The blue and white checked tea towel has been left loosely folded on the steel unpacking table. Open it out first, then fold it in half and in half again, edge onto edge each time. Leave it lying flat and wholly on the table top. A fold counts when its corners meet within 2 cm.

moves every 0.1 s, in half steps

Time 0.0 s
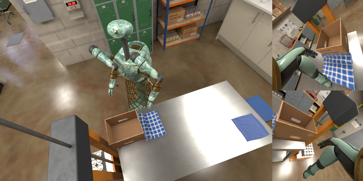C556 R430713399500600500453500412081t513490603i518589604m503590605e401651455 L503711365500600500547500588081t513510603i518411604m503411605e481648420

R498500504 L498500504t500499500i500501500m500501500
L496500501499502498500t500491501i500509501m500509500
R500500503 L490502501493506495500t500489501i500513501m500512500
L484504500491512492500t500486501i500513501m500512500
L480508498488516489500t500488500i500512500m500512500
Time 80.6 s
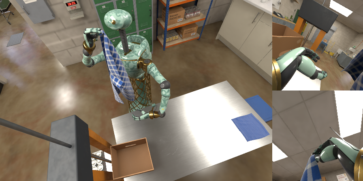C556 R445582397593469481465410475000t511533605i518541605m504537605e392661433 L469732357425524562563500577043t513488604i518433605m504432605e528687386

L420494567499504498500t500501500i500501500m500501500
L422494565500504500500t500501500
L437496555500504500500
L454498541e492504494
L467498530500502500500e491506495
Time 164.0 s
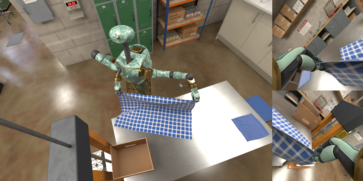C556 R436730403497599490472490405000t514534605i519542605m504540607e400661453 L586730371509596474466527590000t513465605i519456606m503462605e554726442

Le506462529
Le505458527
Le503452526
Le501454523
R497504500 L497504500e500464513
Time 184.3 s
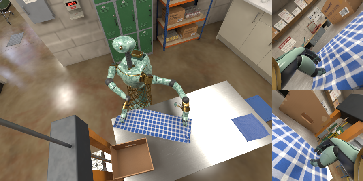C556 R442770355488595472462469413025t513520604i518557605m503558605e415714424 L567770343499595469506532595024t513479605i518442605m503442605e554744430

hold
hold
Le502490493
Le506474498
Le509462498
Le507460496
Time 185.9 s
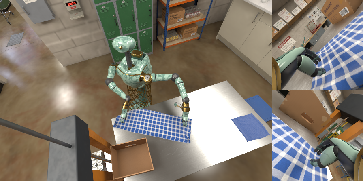C556 R442770355488595472462469413025t513520604i518557605m503558605e416714424 L567770342498595469506531595024t513479605i518442605m503442605e556720428

Le496486485
Le494484484
hold
L498498504e495492488
Le494488484
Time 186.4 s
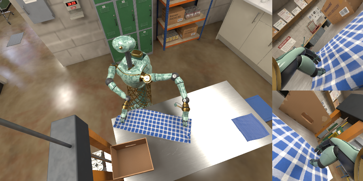C556 R442770355488595472462469413025t513520604i518557605m503558605e416714424 L567770342498595469506531595024t513479605i518442605m503442605e555715426

Le494490484
Le494492484
L498500504e494492484
Le494492484
Le493492482
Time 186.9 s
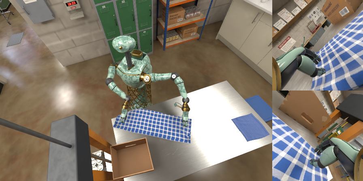C556 R442770355488595472462469413025t513520604i518557605m503558605e416714424 L567770342498595469506531595024t513479605i518442605m503442605e553711424

Le493494482
R497500505498502501500t500505500i500496500m500495500 L497500500497496500500t500494500i500504500m500505500
R495502507497506503500e503516497 L494500492494488499500
R494504505494508502500i500496500m500495500e506522495 L490504485492480499500t500494500i500505500m500505500
R491506505493510504500t500504500i500496500m500495500e509522495 L488506476487474497500t500494500i500505500m500506500
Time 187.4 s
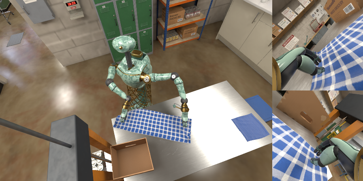C556 R441770356486594470459467415016t513525604i518554605m503553605e416716423 L566771340501594466498534594015t513474605i518446605m503447605e553711423

R490508506493512504500t500504500i500496500m500495500 L487506472486472496500t500494500i500505500m500505500
R490506506493512504500t500504500i500496500m500495500 L487506472487470497500t500494500i500505500m500506500e510558494
R490506506494512505500t500504500i500496500m500495500e512520498 L488506471486470499500t500494500i500505500m500506500
R488506505493512504500t500504500i500496500m500495500e507528496 L488504471486472499500t500494500i500505500m500506500
R479510499493510504500t500504500i500495500m500495500e500530497 L493504464487476497500t500496499i500505500m500505499
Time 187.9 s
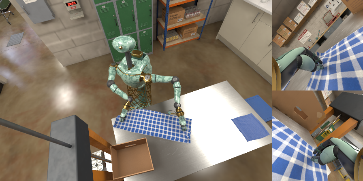C556 R438772356479591466452460422004t513530604i518548605m503546605e417721423 L564773331514589456473546585000t513465605i518454606m503455606e555725422

R462512492t500504500i500495500m500496500e483528498 L502506452492484496500t500496498i500502499m500502499
R449510483498502501500t500504500i500495500e477524498 L512508443t501489496i499506497m500503498
R444506476t500504500e479518499 L521506441t502482493i499510495m501505497
R450502477t500505498i500496498m500497499 L525502445t502478491i499513494m501507497
R458502481t501512495i499491496m501494497 L523500455
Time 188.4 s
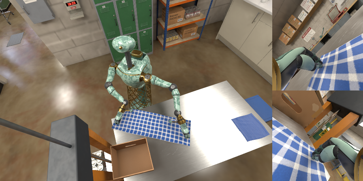C556 R426774350477591465450458424000t513535605i518543606m503542605e410725423 L568775315518587454468549581000t513460604i518455605m504459604e549729406

R466502484t501518492i498486494m501492497 L516500466
R474500491t502519492i498486494m501493497 L511500475
R483502496 L508500485
R494508499 L505506496
R500510503 L501510504
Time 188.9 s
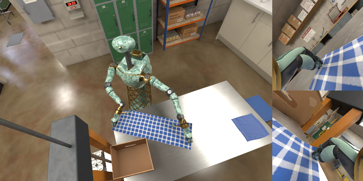C556 R420775347476590464450457425000t513539603i519542606m505538604e409726423 L571775308518587454468550581000t513459604i519455605m504459605e543732398

Rt502516492
hold
L498508501
hold
hold
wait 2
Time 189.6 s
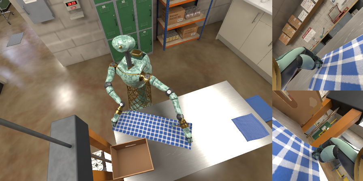C556 R420775347476590464450457425000t513539603i519543606m505538604e409727423 L570775308519587454468550581000t513458603i519455605m504458605e542733397

hold
Le498496494
hold
Le496492495
Lt503484492
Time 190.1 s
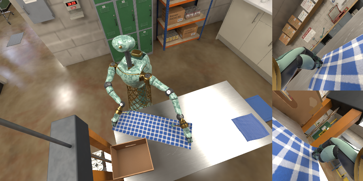C556 R420775347476590464450457425000t513539603i519543606m505538604e409727423 L570775308519587454468550581000t512458603i519455605m504459604e542731397

hold
Re510492499 L500506503
Re517480499
Re520480499
R501502502e521478501 L498500501
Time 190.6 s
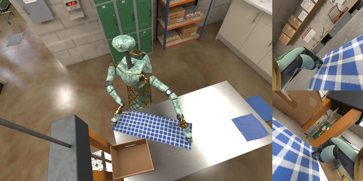C556 R420775347476590464450457425000t513539603i519543606m505538604e412723423 L570775308519587454468550581000t512458603i519455605m504459604e541731397

R501488502e514474504 L498484501e503482500
R503474503e504486499 L499472506e504472505
R509472508500496497500e500480503 L498468520504506502500e510472512
R515476511499492496500e503488500 L492474530507512502500e510472512
R520480512499490496500e504490502 L488476533507512502500e502466506
